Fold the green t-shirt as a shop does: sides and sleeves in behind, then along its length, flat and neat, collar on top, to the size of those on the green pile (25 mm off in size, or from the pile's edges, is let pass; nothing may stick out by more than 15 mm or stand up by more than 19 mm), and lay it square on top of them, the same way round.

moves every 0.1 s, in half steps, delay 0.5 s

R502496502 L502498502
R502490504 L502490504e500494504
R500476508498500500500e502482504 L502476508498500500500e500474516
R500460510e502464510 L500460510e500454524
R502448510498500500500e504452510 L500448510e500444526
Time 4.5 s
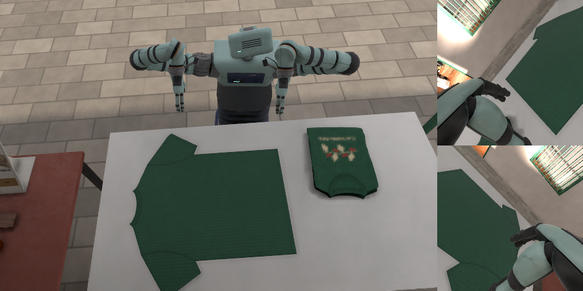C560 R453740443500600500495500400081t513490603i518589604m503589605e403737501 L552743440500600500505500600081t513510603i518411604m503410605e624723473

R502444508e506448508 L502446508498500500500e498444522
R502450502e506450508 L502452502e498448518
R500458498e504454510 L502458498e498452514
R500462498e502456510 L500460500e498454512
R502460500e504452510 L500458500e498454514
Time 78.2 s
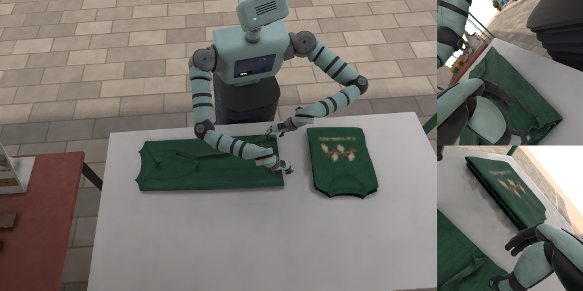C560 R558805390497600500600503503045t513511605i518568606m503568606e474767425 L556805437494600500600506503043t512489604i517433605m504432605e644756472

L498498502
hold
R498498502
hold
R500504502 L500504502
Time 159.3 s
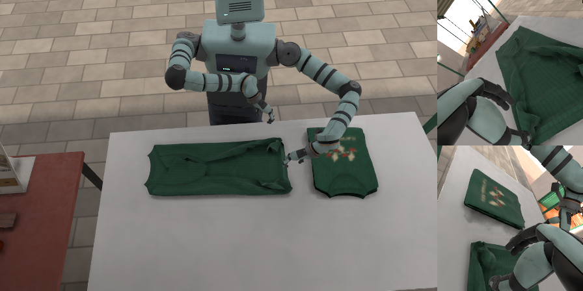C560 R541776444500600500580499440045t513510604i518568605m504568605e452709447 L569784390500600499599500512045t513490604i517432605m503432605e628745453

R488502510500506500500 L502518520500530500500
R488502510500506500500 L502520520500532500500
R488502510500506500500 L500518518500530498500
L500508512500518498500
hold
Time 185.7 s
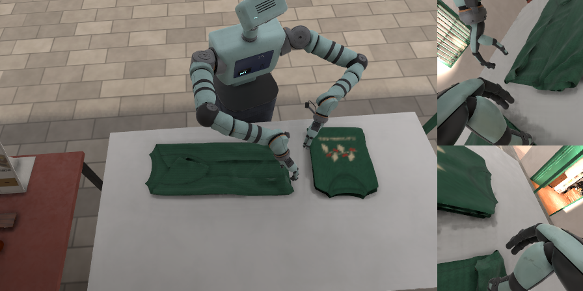C560 R564796383496600505565507425051t513508604i518571605m504571605e481725414 L591799425497600491546509588051t513493605i518429605m503429605e652757505

R498514504 L452508511502514500500
R498512504 L460508509502512500500
R498510502 L466506506500510500500
R500504502500502500500 L480502504500506500500
hold
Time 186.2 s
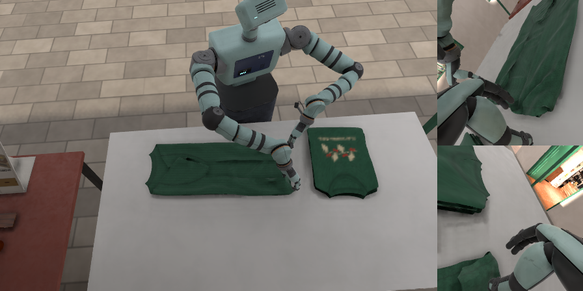C560 R566802376496600505562507422051t513508604i518571605m504571605e486731414 L575803428496600493560508580051t513493605i518429605m503429605e647762498

hold
hold
hold
hold
hold
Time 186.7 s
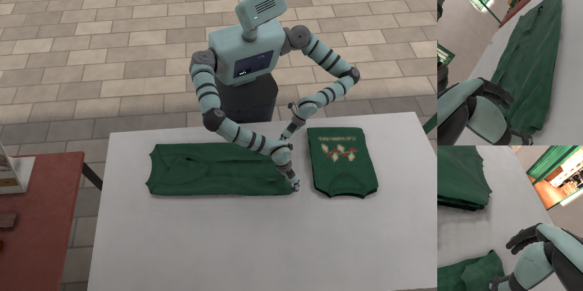C560 R566805376496600505561507421051t513508604i518571605m504571605e487733414 L567805429496600495567507574051t513493605i518429605m503429605e643765493

hold
R504508498 L498508502
R508520494 L498520502
R510526492 L500526502
R510526492 L500526500
R510524494 L498526500
R506524494 L498526502500500498500
R502524498498498500500 L498526502
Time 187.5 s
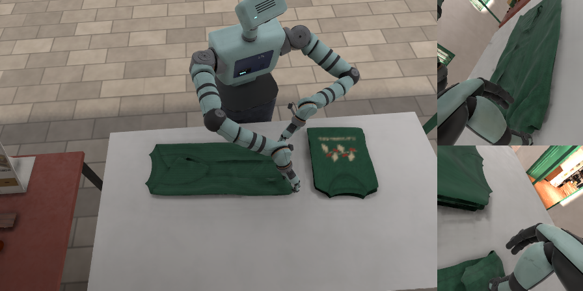C560 R567806375496600505561507421051t513508604i518571605m504571605e488734414 L567806429495600495567507574051t513493605i518429605m503429605e643765493

R500522502 L498522502
R498514504 L498512502
R498502502
L500498502
hold
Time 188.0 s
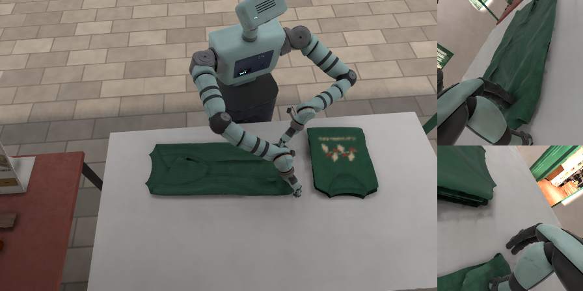C560 R570814373496600505561507421051t513508604i518571605m504571605e492741415 L567814429496600495567506574051t513493605i518429605m503429605e642770494

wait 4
L500498502
hold
Rt500499501
hold
hold
R498498502t500501500 L498498500
R498500502 L498500500
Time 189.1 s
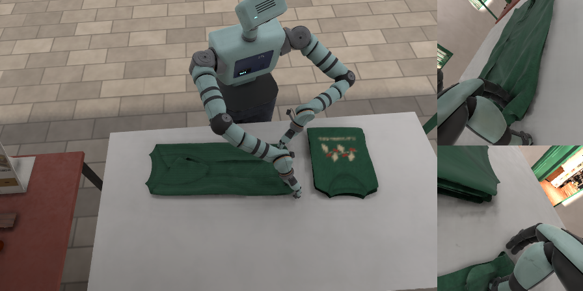C560 R570817373496600505562507422051t513508604i518571605m504571605e493743416 L567817429496600495567506574051t513493605i518429605m503429605e641772495

R498502502t500501499 L498502502
R498502504 L498502502
R498502504 L498502502
hold
Rt501500500 Lm501500500
L498500500502500500500
hold
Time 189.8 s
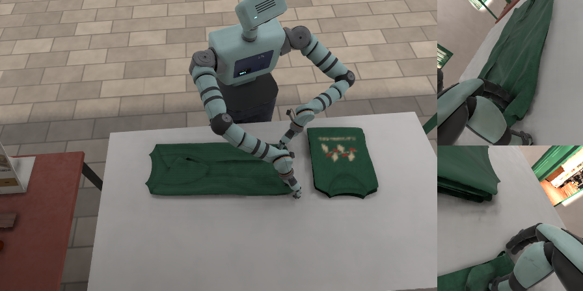C560 R570818373496600505562507422051t513507605i518571605m504571605e494744416 L567818429496600495567506574051t513493605i518429605m503429605e641772495

Ri500501500
Rt501502500i500499500m499499500 Li500501500m500501500
Rt500506500i500495500m500495500 Lt500496500i500505500m500505500
R496502504 L496500500
R494502506t500506500i500495500m500495500 L496500498i500505500
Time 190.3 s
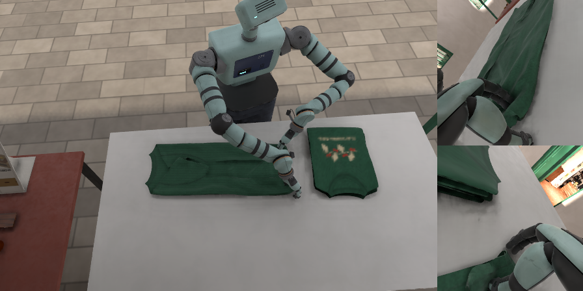C560 R570818373496600505562506422051t512507604i518571605m504571605e494744416 L567818429496600495567506574051t513493605i518429605m504429605e641772495

R494500506t500505500i500495500m500495500 L496500498t500496500i500505500m500505500
R494500506t500505500i500495500m500495500 L496500498t500496500i500505500m500505500
R494500506i500495500m500495500 L496500498t500496500i500505500
R496502506t500504500i500495500m500495500 L496500498t500496500i500505500m500504500
R496502506t500504500i500495500m500495500 L496500498t500496500i500505500m500504501
R496502506i500495500m500495500 L496500498t500495500i500505500m500504501
R496502506t500504500i500495500m500495500 L496502498t500495500i500505500m500504501
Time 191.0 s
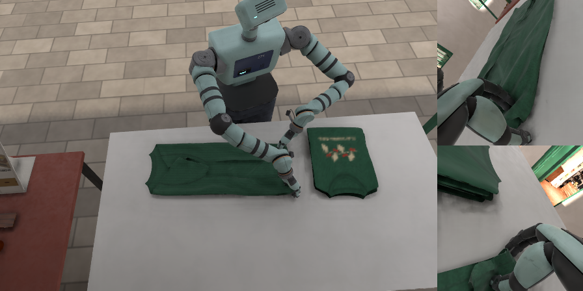C560 R569818374496600505562506422041t513512604i518566605m503565605e493744416 L567818429496600495567506574043t513489605i518434605m504433605e641773495

R494502506i500495500m500495500 L496502498t500495500i500506500m500505500
Rt500504500i500495500m500495500 L498502498t500495500i500506500m500505500
R496502504i500495500m500495500 L498502498t500495500i500506500m500505500
R496502506t500503501i500495500m500495500 L496502498t500494500i500507500m500505500
R496504506t500503501i500495500m500495500 Li500507499m500505500
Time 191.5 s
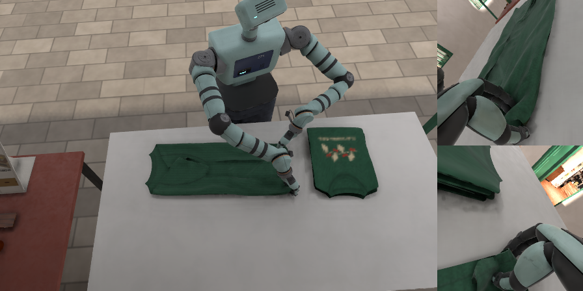C560 R568818375496600505562507422029t513516604i518559605m504558605e492743415 L566818428496600495567507574032t513484605i518440605m504439605e640773494

R494504506t500503501i500495500m500495500 L498504500t500494499i500507499m500505500
R494502506t500505500i500495500m500495500 L496504498t500494499i500508499m500505500
R496504506t500505500i500494500m500494500 L496502498t500494500
R496504506t500505500i500494500m500494500 L498502498i500506500m500504501
R496502506t500505500i500493499m500493499 L498502498t500495500i500507499m500504500
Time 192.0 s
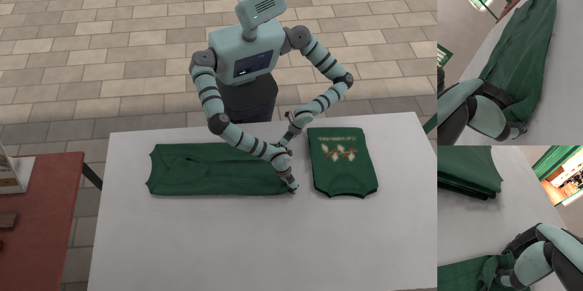C560 R568818376495600505562507422018t513521604i518552605m504551605e491743415 L565818426496600495567507574018t513477605i518446606m504445605e639773492

R496502506t500506500i500492498m500493499 L496504498t500493499i500507499m500505500
R496504506t500503499i500495498m500497498 L496504498t500491499i500507498m500505500
R496504504t501508498i499493498m500495498 L498502500t500496499i499502499m500505500
Rt501513496i498490496m501493496 Lt500493498i499503499m500501500
R496502502500500498500t501515496i498490496 Lt500488497i499507498m500502499
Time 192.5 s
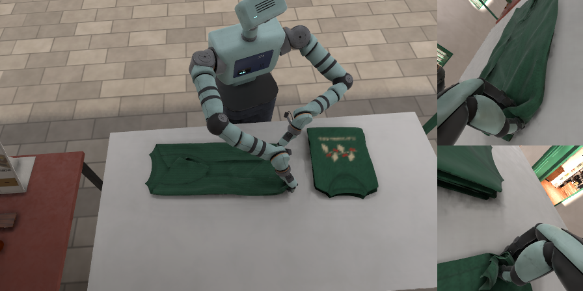C560 R567818377496600505562507422007t513526605i518546606m503545606e490742415 L564818426496600495567507574007t513472605i518453606m504451605e638773492

Lt501484495i499510496m500503498
R498502502 Lt501483495
hold
Li498509497m500503499
R498504502
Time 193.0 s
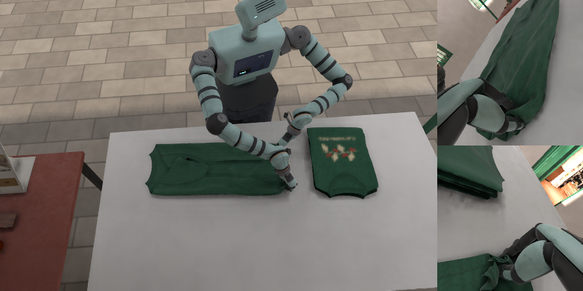C560 R567818377496600505562507422003t512527605i518543606m503543607e489742414 L564818425496600495567506574003t513472606i518456606m504456606e638773491

hold
hold
hold
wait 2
R496498502494500496500t502516495i500489495m500492496 L498496500506500494500t502481493i499511495m500504498
R496492504490500492500t503522492i499485493m500490495 L498490498510498492500t503474490i498516493m500506497
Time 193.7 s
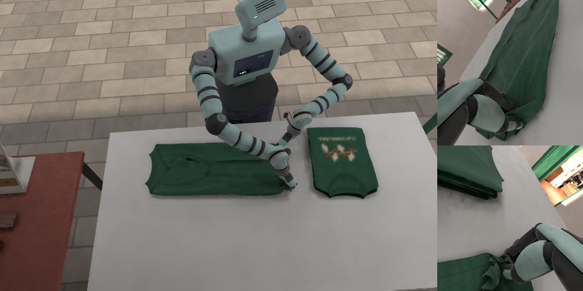C560 R566817377496600505562506422002t512528605i517542606m504543607e489742414 L563818425496600495567506574001t512471606i518457606m503456605e638773491

R496484504t503523491i498484493 L496480498506498494500t503474489
R494474504m502490495 L494472502502502498500
R492464502498492498500 L494466504500510500500t503474489
R492460504498482500500t503525491 L492462504500516500500
R488462502500480500500 L488460502500520500500
R484462500502480500500 L486460502500522500500
R482460502502478500500 L484460502500522500500
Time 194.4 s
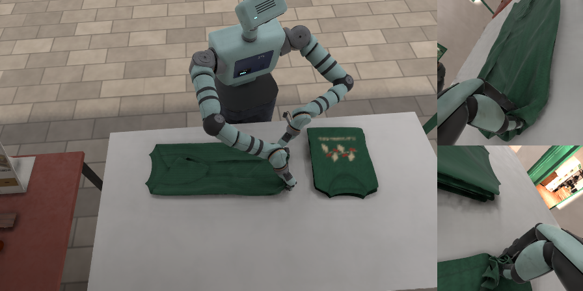C560 R566815377500600500562501421001t512527605i518541605m501541606e486741414 L563815425500600500567500575000t512470606i518457606m503457604e637770487

R480458502500478500500e478476498 L482458502500520500500
R476454502500476500500e472474500 L476454502500522500500
R472450502500474500500 L472452504502524500500i498517492
R466450502500474500500t502525490 L468452502502526500500
R462452501502476500500 L466450502500526500500
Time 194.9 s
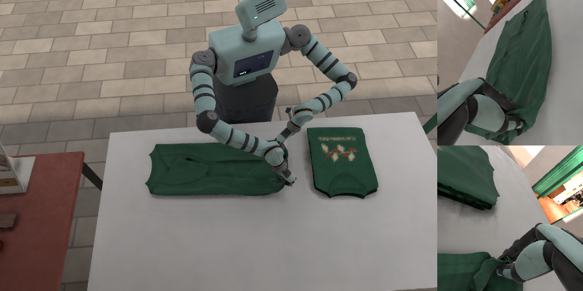C560 R563806377500600500574500432001t513527605i518540605m507542607e480735413 L561805425500600500578500562000t512470606i518457606m503457604e638763484

R460452501502476500500 L464450503500526500500
R458450503500474500500 L460450503500524500500
R454450503500474500500 L458450505500524500500
R456454503502476500500 L458454505500524500500
R472470502502484500500m497490495 L474470504
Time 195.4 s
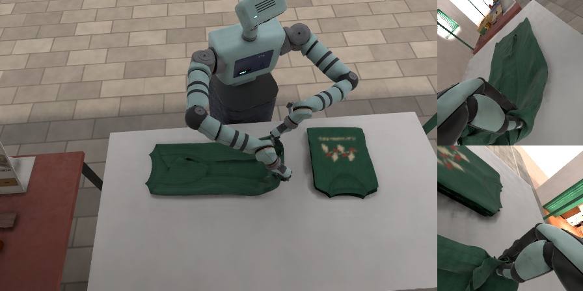C560 R556793377500600499587500451001t513527605i518540605m507542607e470728413 L553793425500600500590500543000t512470606i517457606m503457604e634756477

L492488502500504502500
hold
hold
hold
hold
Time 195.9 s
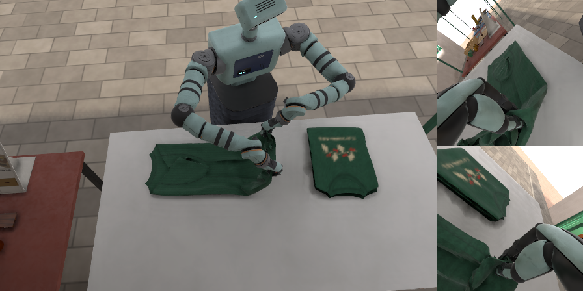C560 R545781377501600500596499472001t513527605i518540605m507541606e458726415 L543781426501600500598499522000t512470606i517457606m503457604e627748469

hold
hold
hold
R478474504500490500500 L480476504500510498500
R456452505498478502500 L456454507498522498500
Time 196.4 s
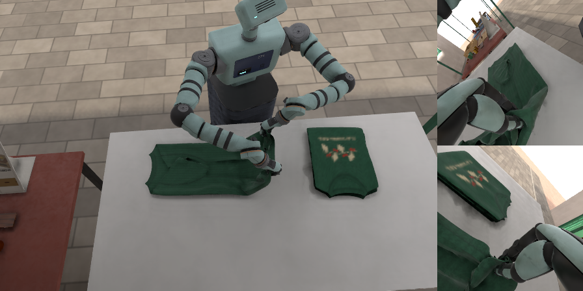C560 R544781377500600500596500473001t513527605i518540605m507541607e457726415 L543780426500600500598500521000t512470606i517457606m503457604e626748468

R442446505500474500500 L444448507498526500500
R440450503500476500500 L444450505500524500500
R440452503500480500500 L444452503500520500500
R440454503502484500500 L444456505500514500500
R438456503 L444456505
R436456505e460478523 L440456505
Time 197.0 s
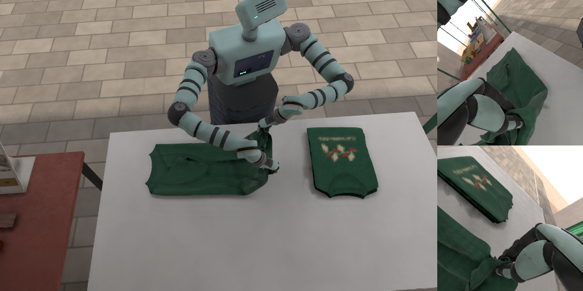C560 R540776377500600499598500481001t514527605i518540605m507541607e453725416 L538776426500600500599500513000t512470606i517457606m503457604e622745465

R432458505500498502500 L438458505498500502500
R432460505 L438462505
R438462505 L442466503
R442468505 L446470503
R444472503500500498500 L446472505500500498500
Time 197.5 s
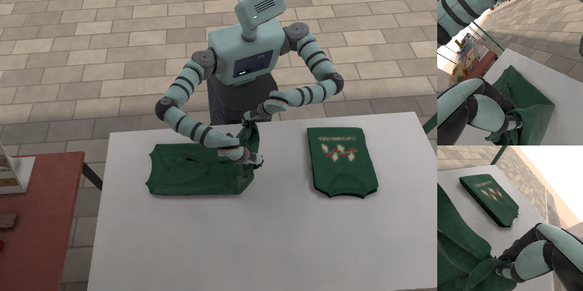C560 R523764378501600500600499497001t514527605i518540605m507541607e441722421 L522764427501600500600499498000t512470606i517457606m503457604e607736457

R442474503500500496500 L446474505500500496500
R440480505500500494500 L446480505498500494500
R446486505500500494500 L448486505498500494500
R468492502 L468492504
R490496502
